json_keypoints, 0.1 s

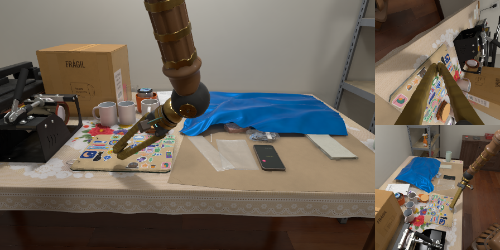R 566 339 68, -24 71 -66, -23 62 75, 0. Camera 244 -287 462, 64 65 -41, 72 -70 1
{"arm": {"points": [594.7, 253.3, 147.2, 568.1, 332.7, 60.7, 563.5, 345.0, 75.7]}}

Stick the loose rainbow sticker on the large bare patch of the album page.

{"arm": {"points": [570.9, 292.6, 141.4, 536.5, 368.4, 54.4, 530.7, 380.4, 69.4]}}
